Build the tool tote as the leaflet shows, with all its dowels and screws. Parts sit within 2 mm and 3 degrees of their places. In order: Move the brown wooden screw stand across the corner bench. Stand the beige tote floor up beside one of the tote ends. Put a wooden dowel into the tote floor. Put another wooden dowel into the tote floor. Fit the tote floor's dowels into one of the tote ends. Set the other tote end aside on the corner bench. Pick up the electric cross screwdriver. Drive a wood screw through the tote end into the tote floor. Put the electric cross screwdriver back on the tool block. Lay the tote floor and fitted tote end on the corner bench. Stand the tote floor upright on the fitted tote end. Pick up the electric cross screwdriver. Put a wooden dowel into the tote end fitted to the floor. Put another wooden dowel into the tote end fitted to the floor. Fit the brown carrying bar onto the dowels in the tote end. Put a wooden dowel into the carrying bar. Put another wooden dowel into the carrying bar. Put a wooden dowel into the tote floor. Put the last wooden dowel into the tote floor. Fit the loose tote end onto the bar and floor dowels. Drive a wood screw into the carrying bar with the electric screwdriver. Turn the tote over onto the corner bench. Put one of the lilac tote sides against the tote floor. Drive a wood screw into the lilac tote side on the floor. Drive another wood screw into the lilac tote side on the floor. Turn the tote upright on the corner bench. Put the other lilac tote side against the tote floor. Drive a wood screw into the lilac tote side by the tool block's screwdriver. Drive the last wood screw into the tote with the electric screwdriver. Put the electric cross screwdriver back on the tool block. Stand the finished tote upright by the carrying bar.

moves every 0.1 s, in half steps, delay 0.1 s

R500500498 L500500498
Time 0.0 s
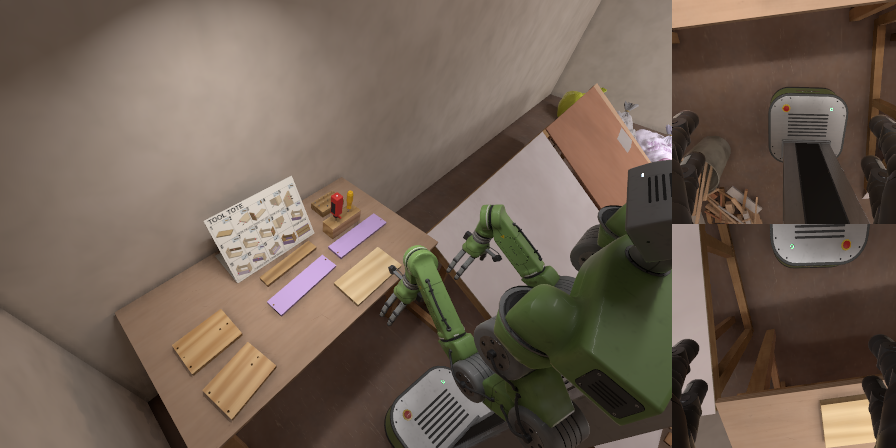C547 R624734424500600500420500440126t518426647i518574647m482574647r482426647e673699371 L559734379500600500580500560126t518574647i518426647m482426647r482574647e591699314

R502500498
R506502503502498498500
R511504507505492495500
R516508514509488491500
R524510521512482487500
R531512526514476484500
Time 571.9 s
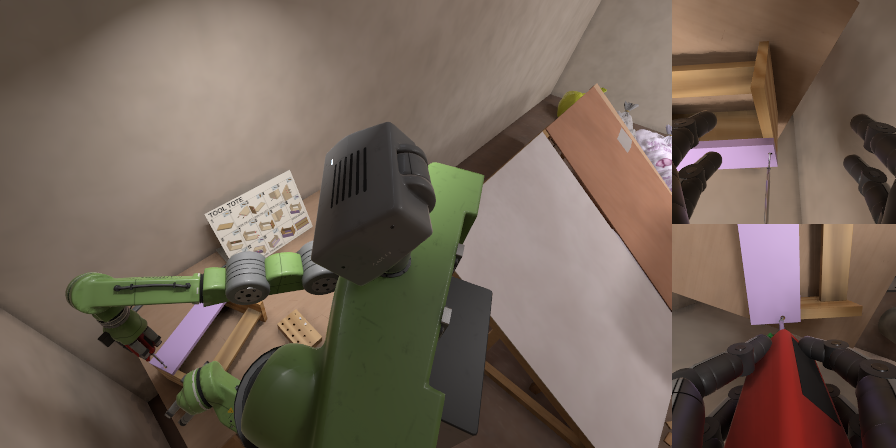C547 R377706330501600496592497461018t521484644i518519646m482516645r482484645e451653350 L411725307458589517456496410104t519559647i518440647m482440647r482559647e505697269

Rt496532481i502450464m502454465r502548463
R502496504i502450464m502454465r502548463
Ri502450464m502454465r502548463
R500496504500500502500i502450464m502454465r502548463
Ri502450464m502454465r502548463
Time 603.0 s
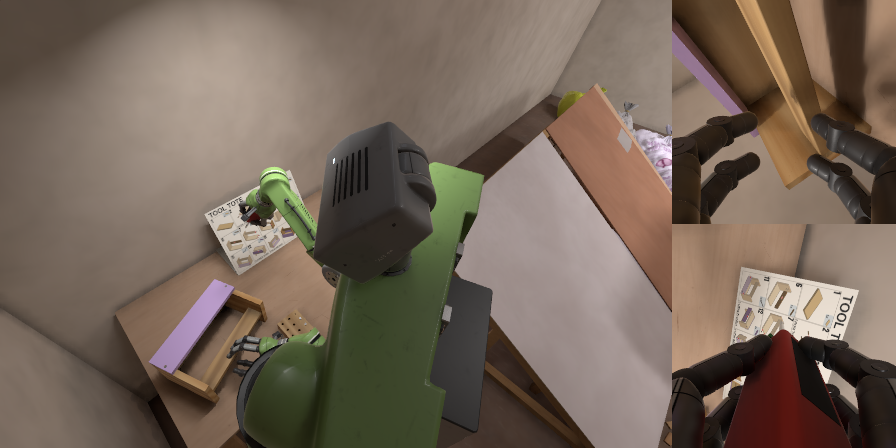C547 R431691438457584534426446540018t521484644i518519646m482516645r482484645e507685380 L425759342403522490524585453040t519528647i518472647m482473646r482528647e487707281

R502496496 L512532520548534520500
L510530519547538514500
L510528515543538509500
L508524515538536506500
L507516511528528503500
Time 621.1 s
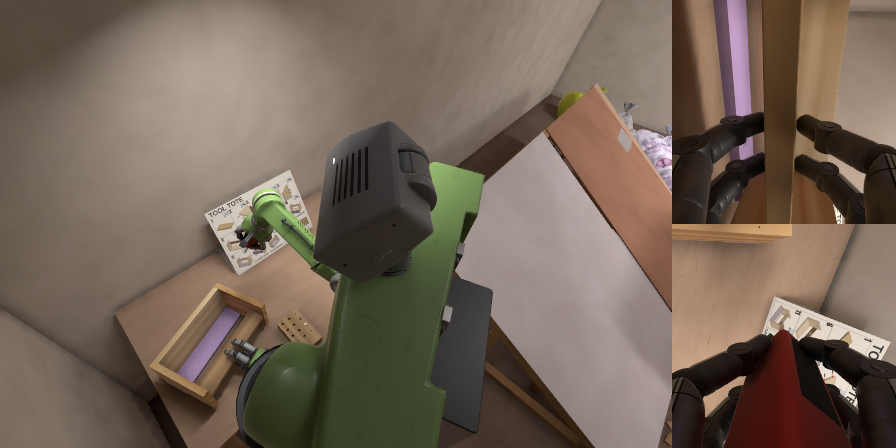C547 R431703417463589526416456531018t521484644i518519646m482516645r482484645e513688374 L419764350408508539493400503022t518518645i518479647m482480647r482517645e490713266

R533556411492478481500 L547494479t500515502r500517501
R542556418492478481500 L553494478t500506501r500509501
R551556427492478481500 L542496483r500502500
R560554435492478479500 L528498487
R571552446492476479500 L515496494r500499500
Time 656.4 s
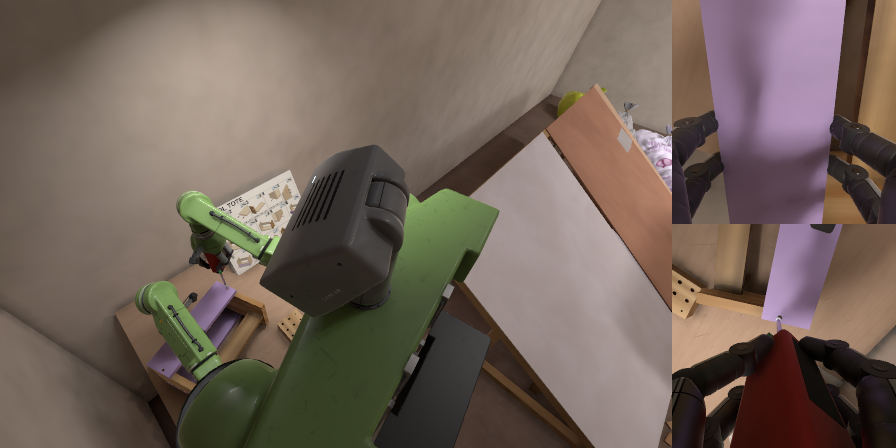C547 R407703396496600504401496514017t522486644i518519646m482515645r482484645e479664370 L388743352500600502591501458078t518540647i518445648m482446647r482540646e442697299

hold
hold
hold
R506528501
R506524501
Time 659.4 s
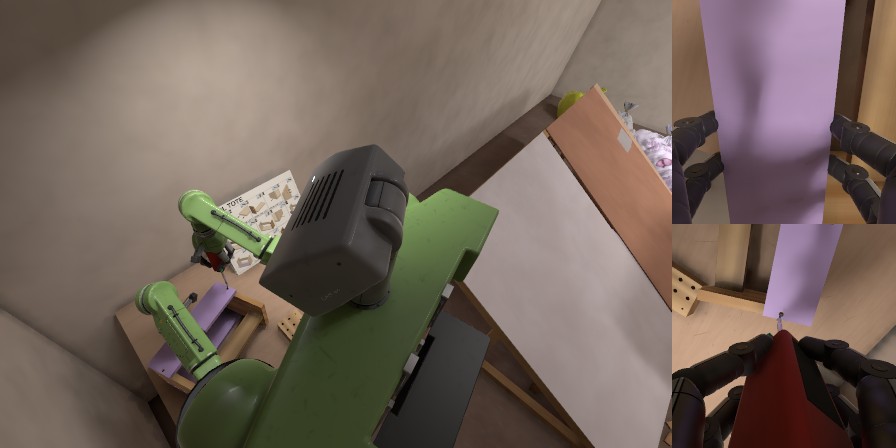C547 R408703397497600504401496514017t522485644i518519646m482515645r482483645e479664370 L388743352500600502591501458078t519540647i518445648m482446647r482540646e442697299

hold
R504530498
hold
hold
R504530498 Li499543494m499551490r499452484
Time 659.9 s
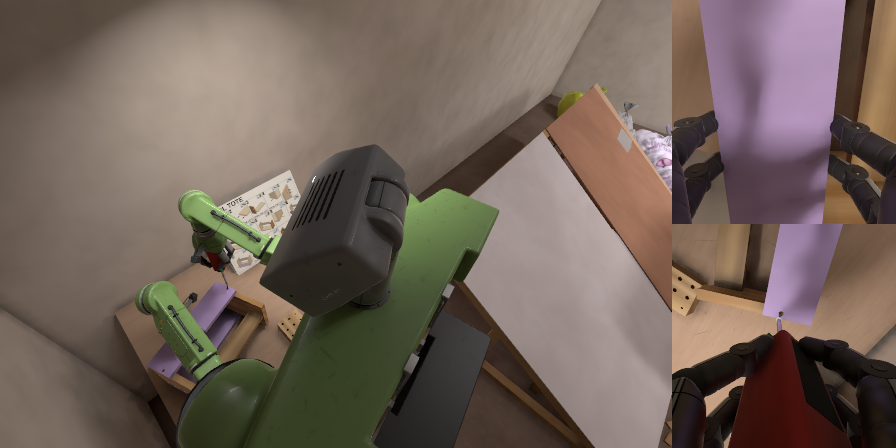C547 R408703397497600504401496514016t521486644i518518645m482514645r482484645e479664370 L388743352500600502591501458078t519540647i518445648m482446647r482540646e442697299

hold
hold
hold
R504528496
R505524495 L502502500
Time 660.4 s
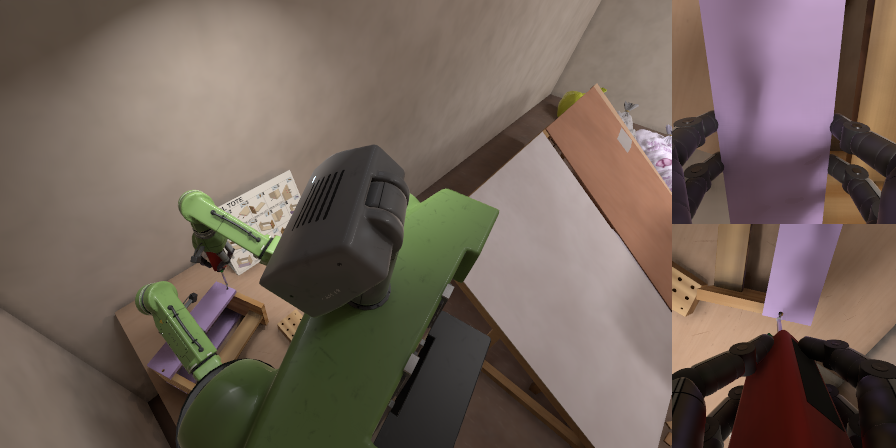C547 R408703397496600504401496514016t522486644i518518646m482514645r482484645e479664370 L388743352500600502591501458078t519540647i518445648m482446647r482540646e442697299

R503520494
R503516494 L504502500
R501510494 L504502498
R501508494
hold
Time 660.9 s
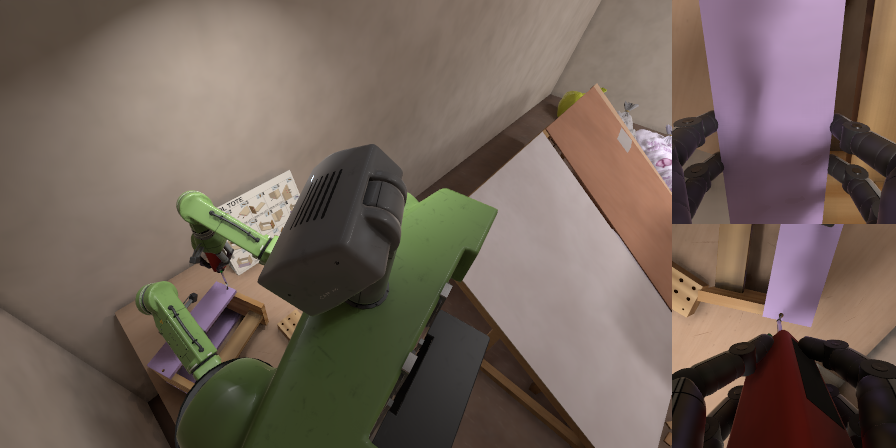C547 R408703396498600504401497514016t522486644i518518646m482515645r482483645e479663370 L388743352500600502591501458078t519540647i518445648m482446647r482540646e442698299

hold
R504512496
R506514497 L502502500
R506516497 L502502500
R504518498
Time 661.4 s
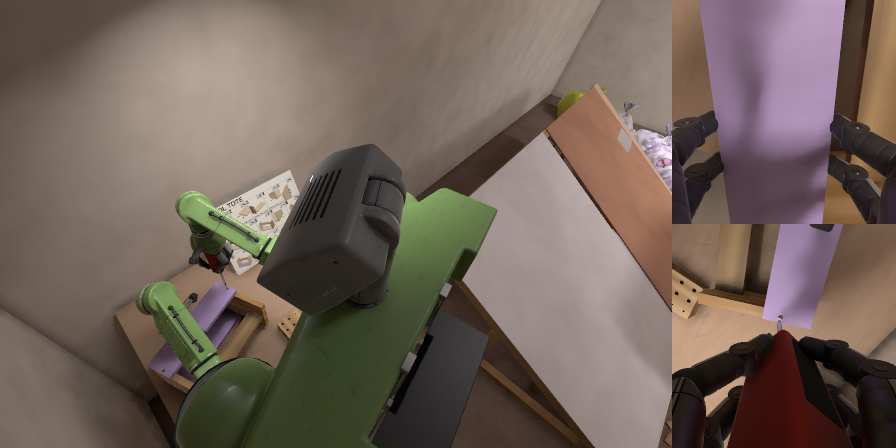C547 R407703396497600504401497514016t522486644i518518646m482515645r482483645e479663369 L388743352500600502591501458078t519540647i518445648m482446647r482540646e442698299

R504518500
R504520500
hold
hold
hold
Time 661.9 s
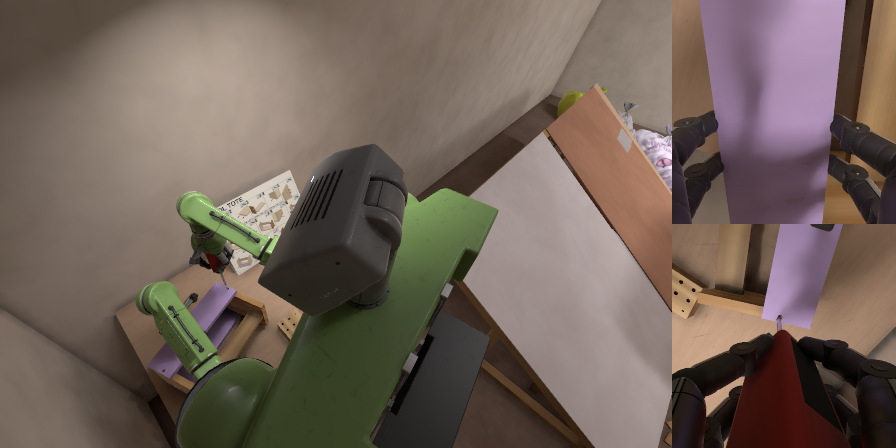C547 R408703396497600504401496514016t522486644i518518645m482513645r482484645e479663369 L388743352500600502591501458078t519540647i518445648m482446647r482540646e442698299

R504522498
hold
hold
R504524498
hold
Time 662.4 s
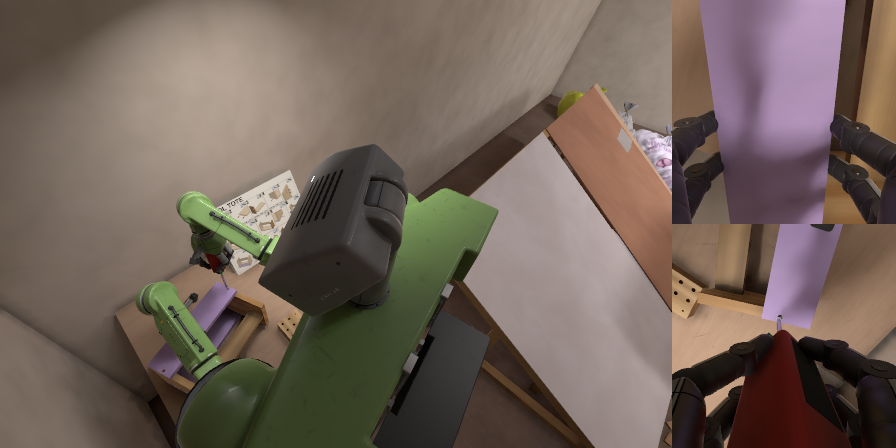C547 R408703396497600504401496514016t522486644i518518646m482514644r482484645e479663369 L388743352500600502591501458078t519540647i518445648m482446647r482540646e442698299

hold
hold
R504526498
hold
hold
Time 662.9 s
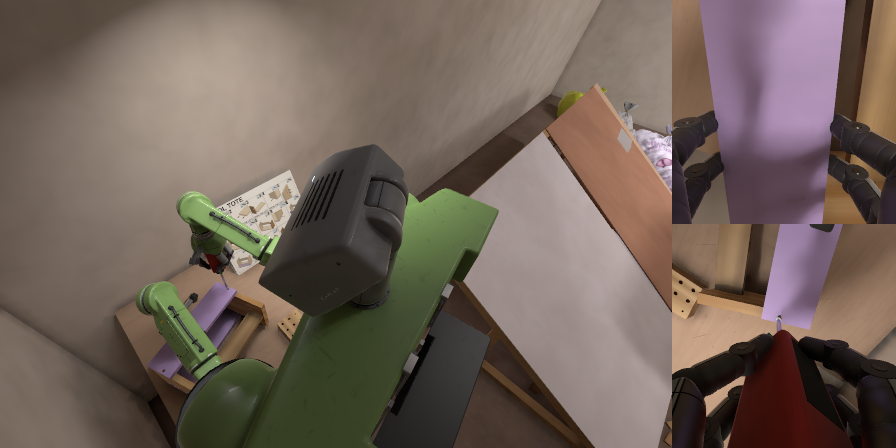C547 R408703396497600504401496514016t522486644i518518646m482514644r482483645e479664369 L388743352500600502591501458078t519540647i518445648m482446647r482540646e442698299

R504528498
hold
hold
hold
R506530499
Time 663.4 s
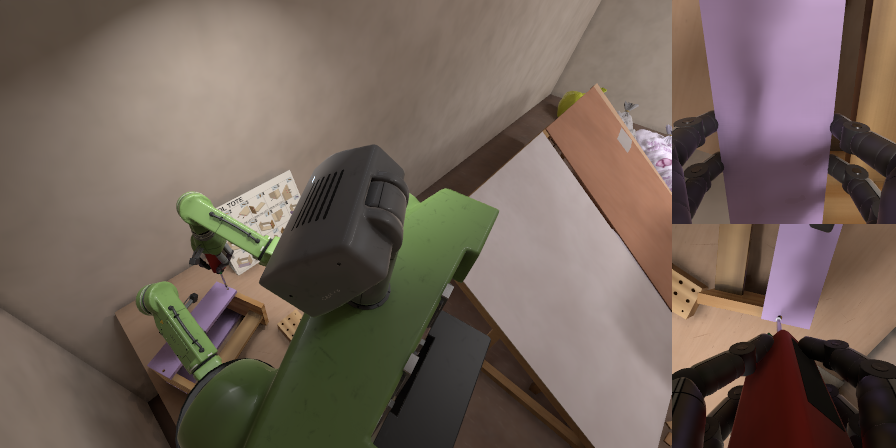C547 R408703396497600504401496514016t522486644i518518646m482514644r482483645e479664369 L388743352500600502591501458078t519540647i518445648m482446647r482540646e442698299

Rt496531481i500451464m500456467
hold
hold
R502526500
R500522502
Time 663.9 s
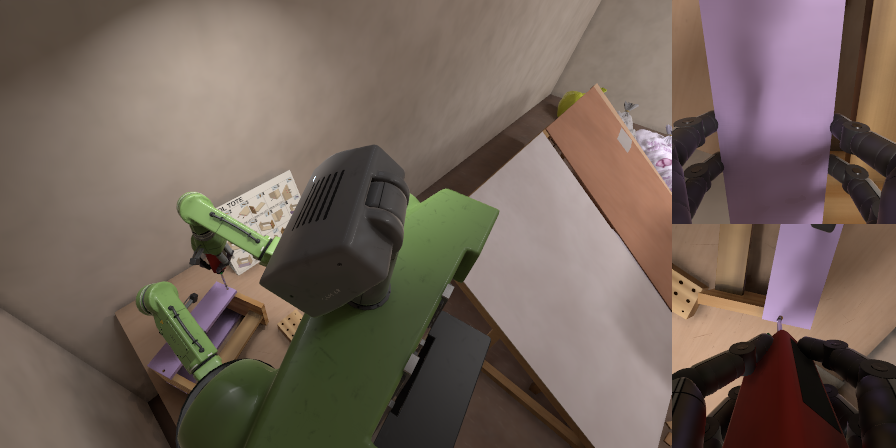C547 R408704396497600504401496514016t522486644i518518645m482514644r482484645e479664369 L388743352500600502591501458078t519540647i518445648m482446647r482540646e442698299

R500518504
R500514504
R500510504
R500506504
hold
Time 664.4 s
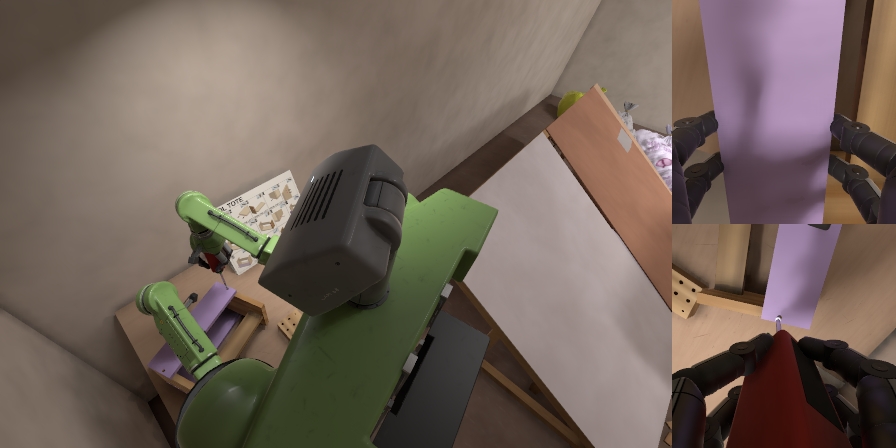C547 R407704396498600503401497514016t522486644i518518645m482514644r482483645e478663370 L388743352500600502591501458078t519540647i518445648m482446647r482540646e442698299

hold
R504510498
R506512499 L500502500
R506516499
R506518501
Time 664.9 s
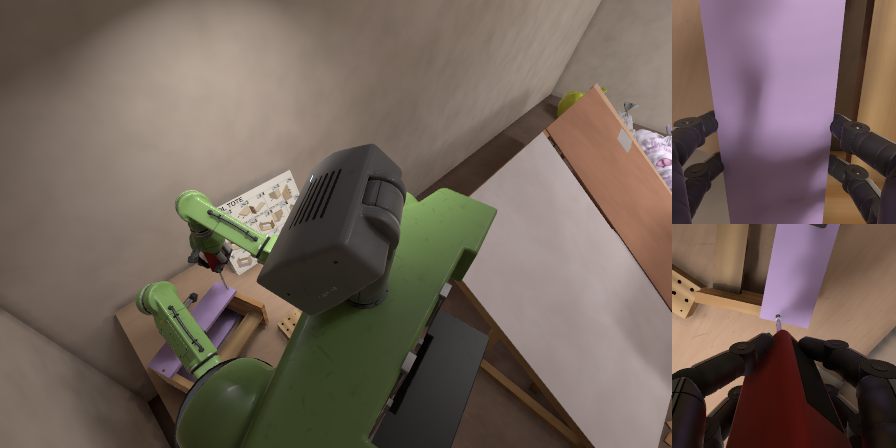C547 R406704397497600503401497514016t522486644i518518645m482514644r482483645e478663370 L388743352500600502591501458078t519540647i518445648m482446647r482540646e442698299

hold
hold
hold
hold
R502520500
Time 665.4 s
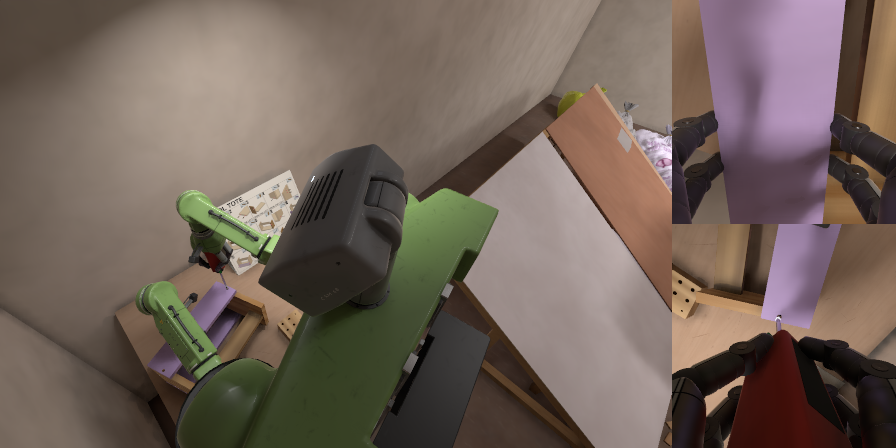C547 R407704397497600503401497514016t522486644i518518645m482514644r482483645e478663370 L388743352500600502591501458078t519540647i518445648m482446647r482540646e442697299

hold
hold
hold
R504522500
hold
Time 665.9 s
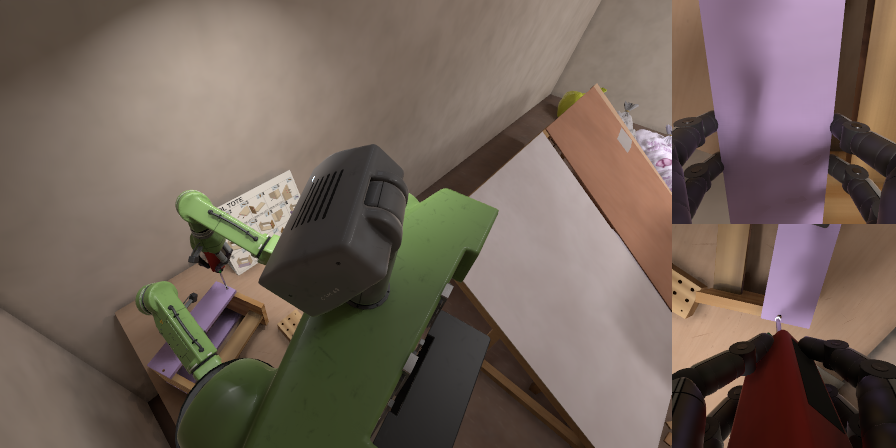C547 R407704397497600503401497514016t522486644i518518645m482514644r482483645e478663370 L388743352500600502591501459078t519540647i518445648m482446647r482540646e442697299

hold
R504524498
hold
hold
hold
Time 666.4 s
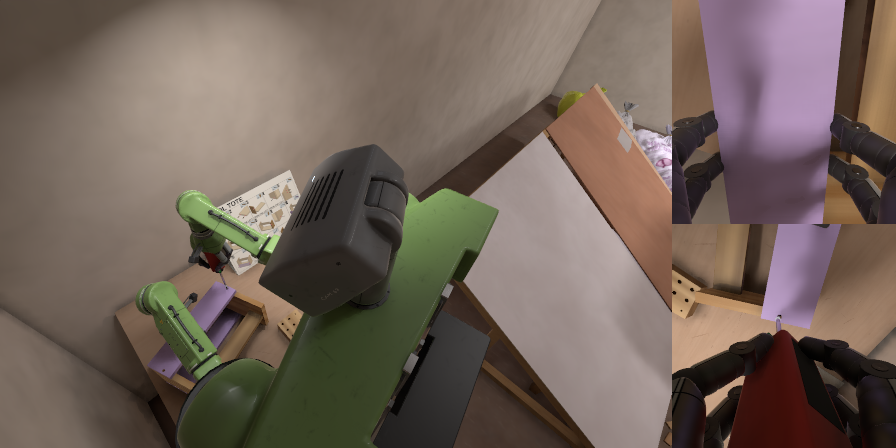C547 R407704397497600503401497514016t523486644i518518645m482514644r482483645e478663370 L388743352500600502591501459078t519540647i518445648m482446647r482540646e442697299

R504526500
hold
hold
R504526498
Ri500451465
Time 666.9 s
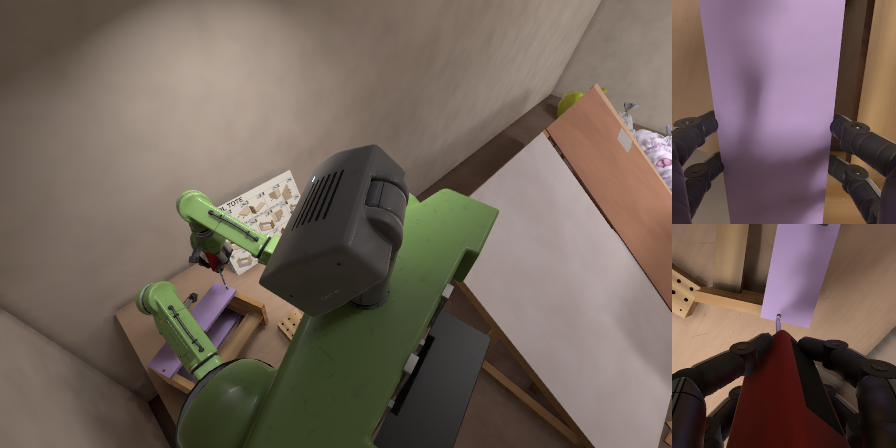C547 R407704397497600503401496514016t522486644i518518645m482512644r482484645e478663370 L388743352500600502591501459078t519540647i518445648m482446647r482540646e442697299

hold
hold
R504524498
R504520496
R504516496
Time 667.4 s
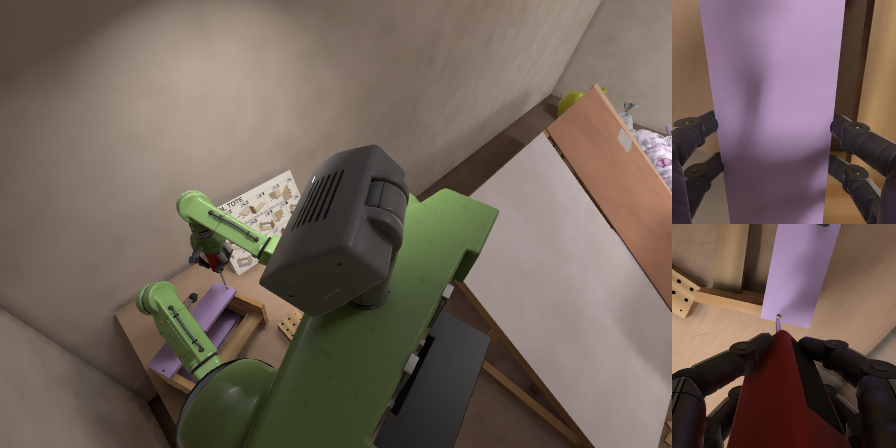C547 R407704397497600503401497514016t522486644i518518645m482513644r482484645e478663370 L388743352500600502591501458078t519540647i518445648m482446647r482540646e442697299

R504512496
R505508495 L502502500
R503504494
R505504495 L502502498
hold
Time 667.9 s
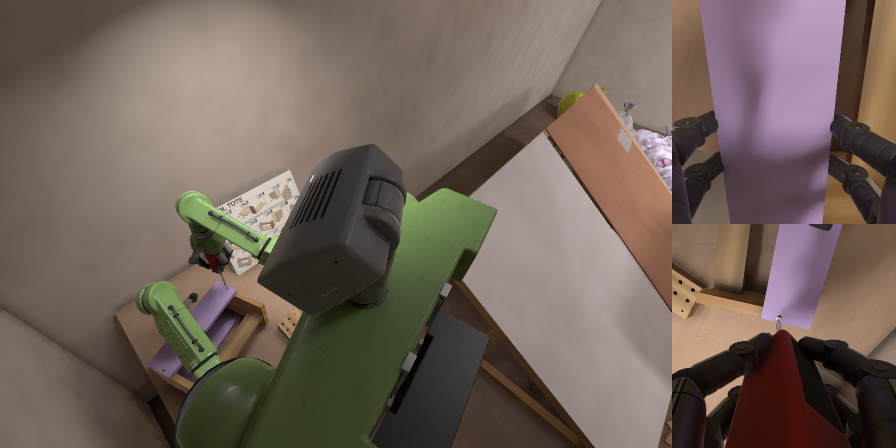C547 R407704396497600504401497514016t523486644i518518646m482513644r482483645e479663370 L388743352500600502591501458078t519540647i518445648m482446647r482540646e442698299

R504508496
R504510496
R504512496 L500502500
R504514496
R504516496
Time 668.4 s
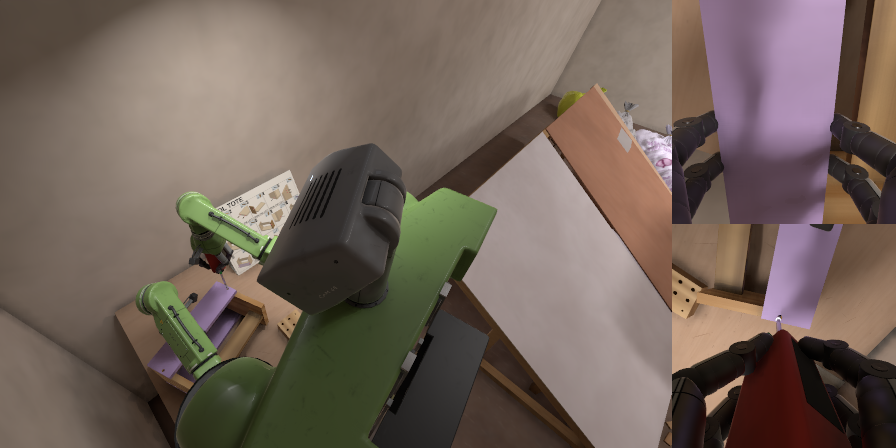C547 R407704396497600504401497514016t523486644i518518646m482513644r482483645e479663369 L388743352500600502591501458078t519540647i518445648m482446647r482540646e442698299

hold
hold
R502518498
hold
hold
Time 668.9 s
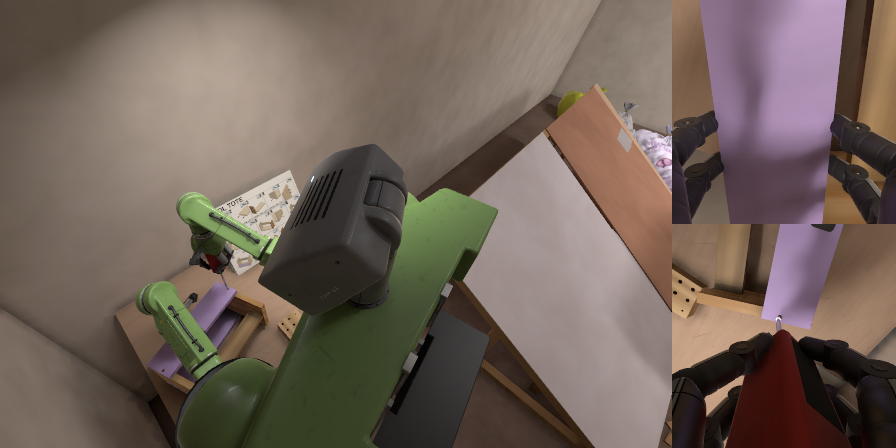C547 R408704396497600504401496514016t523486644i518518646m482513644r482483645e479663369 L388743352500600502591501458078t519540647i518445648m482446647r482540646e442698299

hold
R504520498
hold
hold
hold
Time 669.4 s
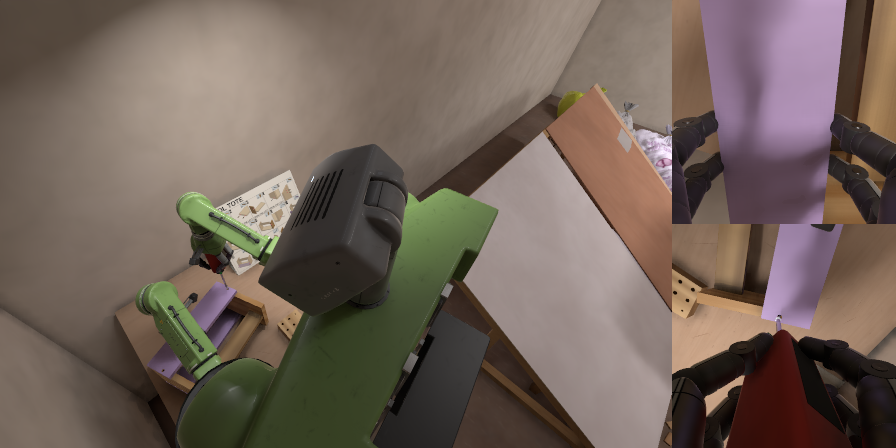C547 R407704396497600504401496514016t523486644i518518646m482513644r482483645e479663369 L388743352500600502591501458078t519540647i518445648m482446647r482540646e442698299

R502522498
hold
hold
R504524498
hold
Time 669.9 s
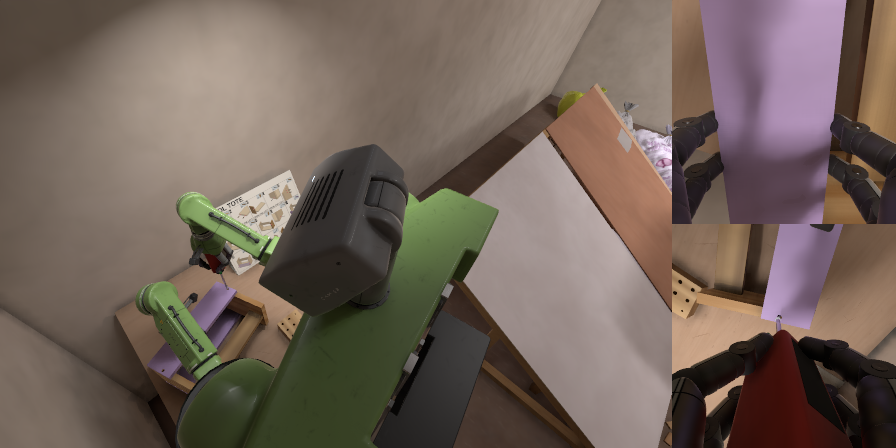C547 R407704396497600504401496514017t523486644i518518646m482514644r482483645e479663369 L388743352500600502591501458078t519540647i518445648m482446647r482540646e442698299

hold
hold
R504526498
hold
hold
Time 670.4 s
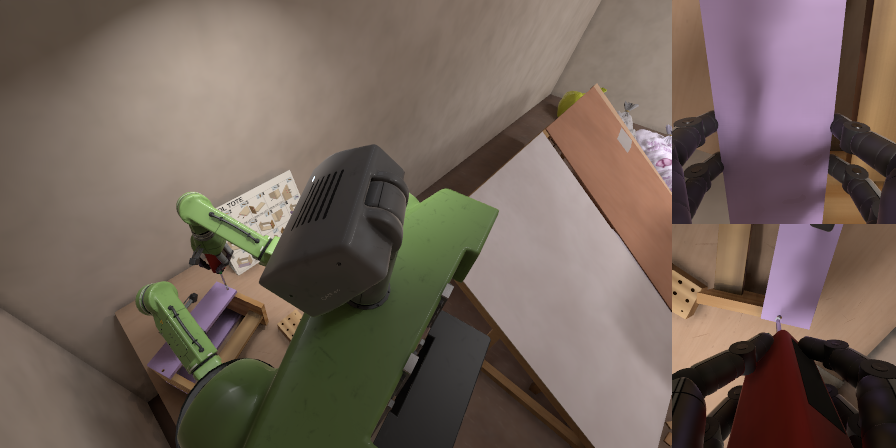C547 R407704396497600504401496514017t523486644i518518646m482514644r482483645e479663369 L388743352500600502591501458078t519540647i518445648m482446647r482540646e442698299

hold
hold
hold
hold
hold
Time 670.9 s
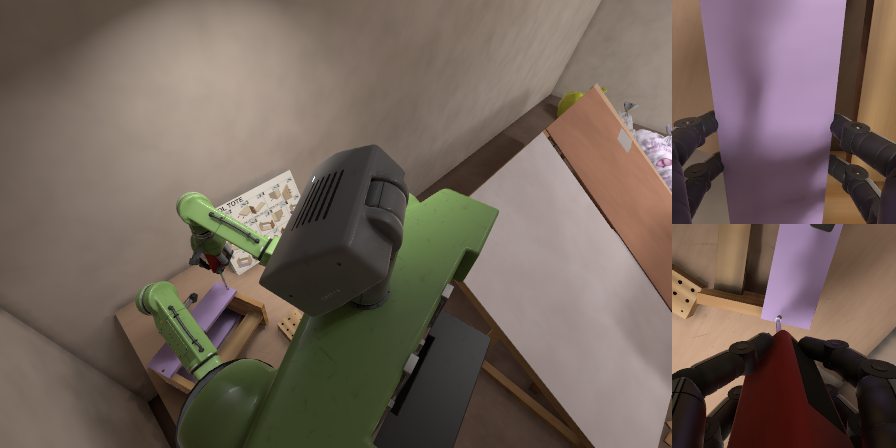C547 R407704396497600504401496514017t523486644i518518646m482514644r482483645e479663369 L388743352500600502591501458078t519540647i518445648m482446647r482540646e442698299

hold
hold
hold
hold
hold
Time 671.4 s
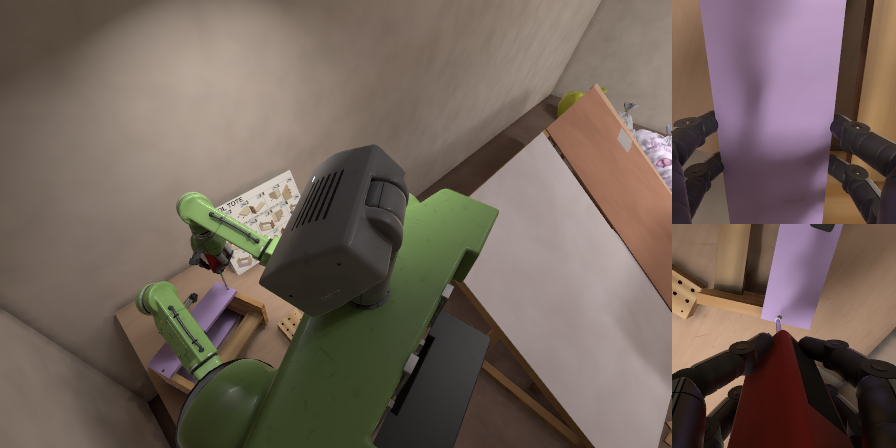C547 R407704396497600504401496514017t523486644i518518646m482514644r482483645e479663369 L388743352500600502591501458078t519540647i518445648m482446647r482540646e442698299

hold
hold
hold
hold
hold
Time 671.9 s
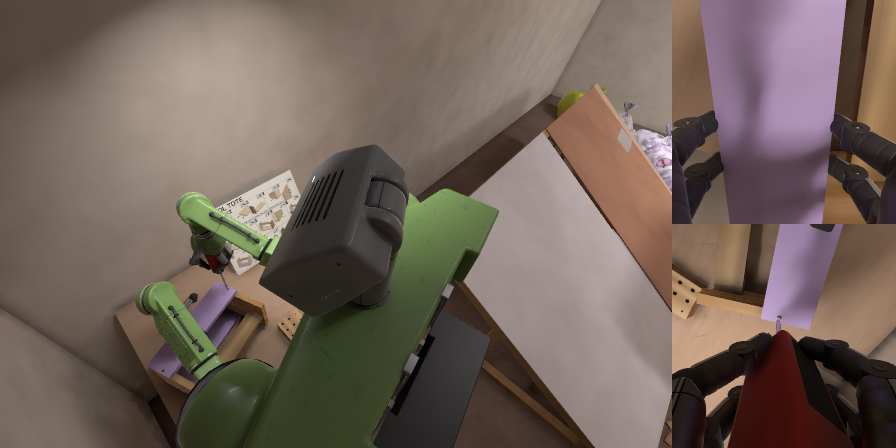C547 R407704396497600504401496514017t523486644i518518646m482514644r482483645e479663369 L388743352500600502591501458078t519540647i518445648m482446647r482540646e442698299

hold
hold
hold
hold
hold
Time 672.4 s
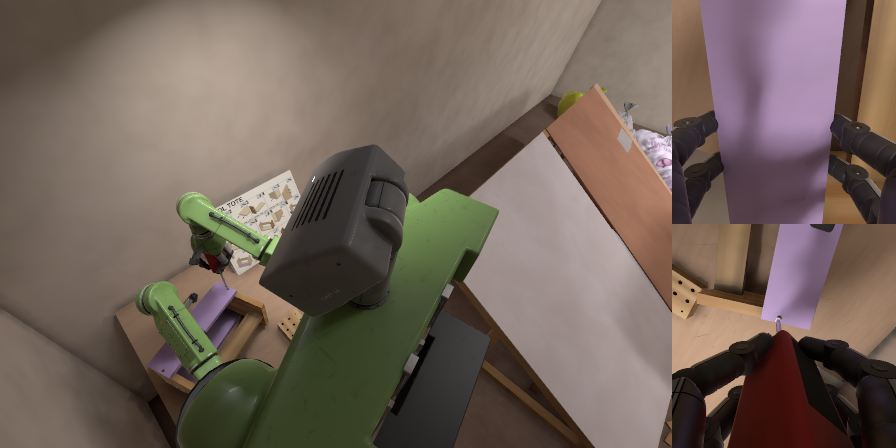C547 R407704396497600504401496514017t523486644i518518646m482514644r482483645e479663369 L388743352500600502591501458078t519540647i518445648m482446647r482540646e442698299

hold
hold
hold
hold
hold
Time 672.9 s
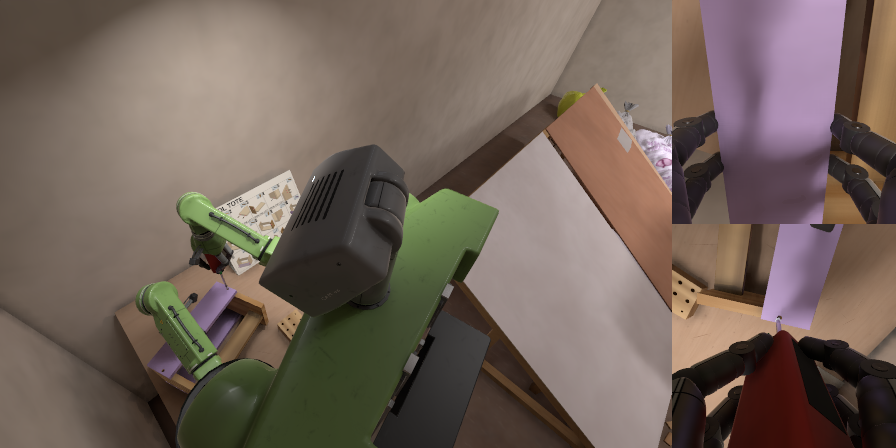C547 R407704396497600504401496514017t523486644i518518646m482514644r482483645e479663369 L388743352500600502591501458078t519540647i518445648m482446647r482540646e442698299

hold
hold
hold
hold
R504522500
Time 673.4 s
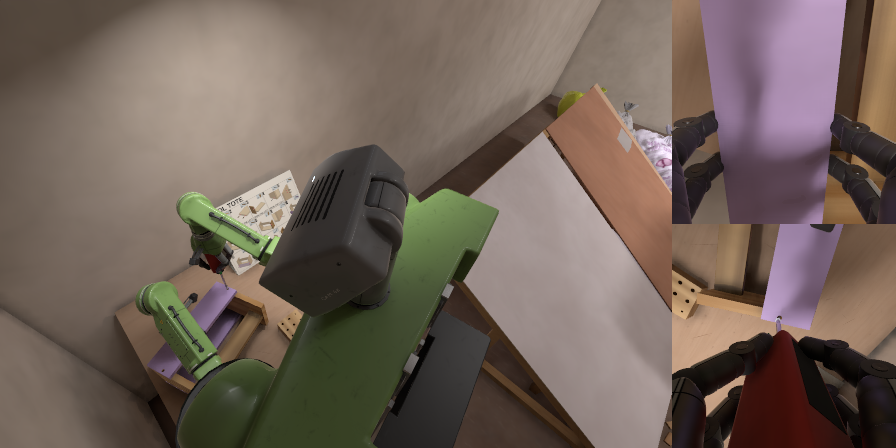C547 R407704396497600504401496514017t523486644i518518646m482514644r482483645e479663369 L388743352500600502591501458078t519540647i518445648m482446647r482540646e442698299

R502518500
R502514500 L502502500
R500510500
R500504500
R500500500 L502500498
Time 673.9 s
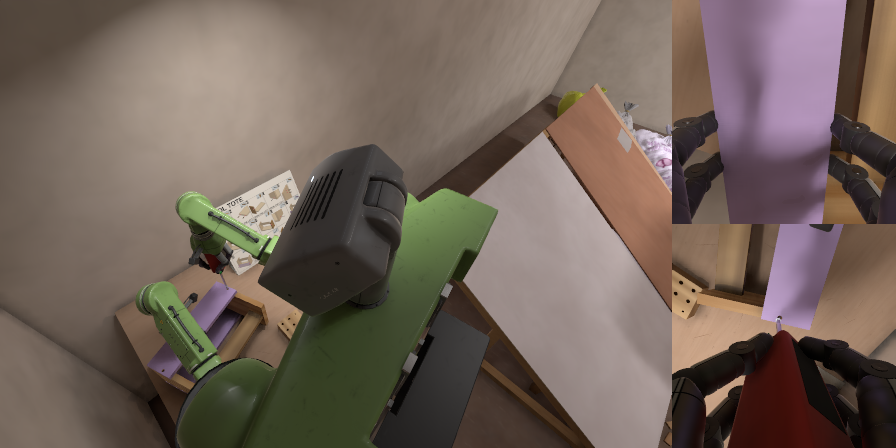C547 R407704396497600503401497514017t523486644i518518646m482514645r482483645e479663370 L388743352500600502591501458078t519540647i518445648m482446647r482540646e442698299

R500496500
R500492500
R502488500 L504500498
R502488498
R502492498
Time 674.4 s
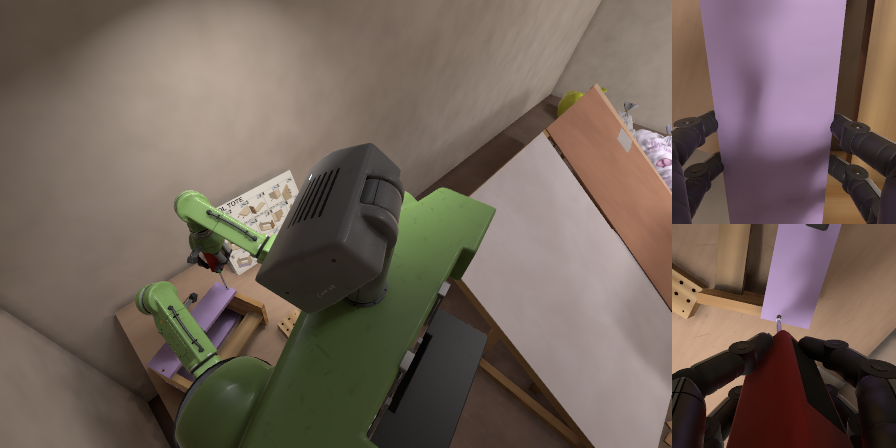C547 R406703396498600503401498514017t523485644i518518646m482514645r482483646e478662370 L388743352500600502591501458078t519540647i518445648m482446647r482540646e443698298

hold
hold
hold
L502496498
L502492498
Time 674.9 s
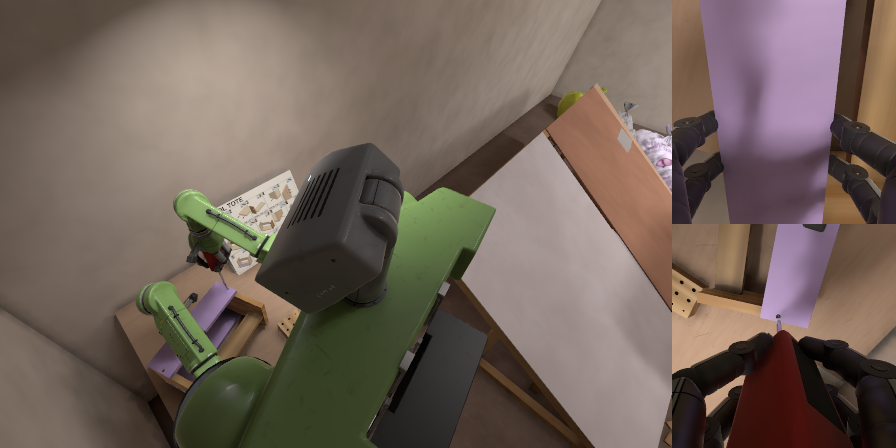C547 R406702396498600503401497514017t523485644i518518646m482514645r482483646e478661370 L388743352500600502591501458078t519540647i518445648m482446647r482540646e443698298

L500492500
R502496498502500502500 L498494500500498500500
L498500500
R504498498 L500504498
R504498500502500502500
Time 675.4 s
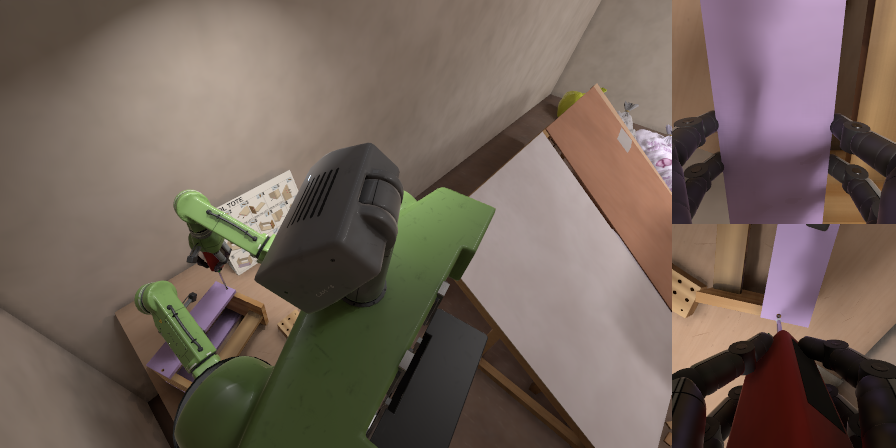C547 R406702396497600504401497514017t523485644i518518646m482514645r482483646e479662369 L387743352500600502591501459078t519540647i518446648m482446647r482540647e442697299

hold
hold
R502498498
hold
hold
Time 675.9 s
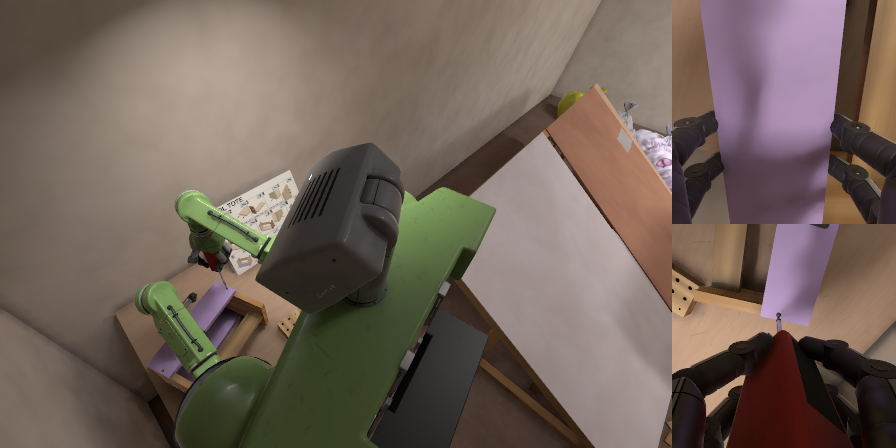C547 R406703397496600505401496514017t523485644i518518646m482514645r482483646e479663369 L387743352500600502591501459078t519540647i518446648m482446647r482540647e442697298

L502500500
hold
L502500502
hold
L502500502
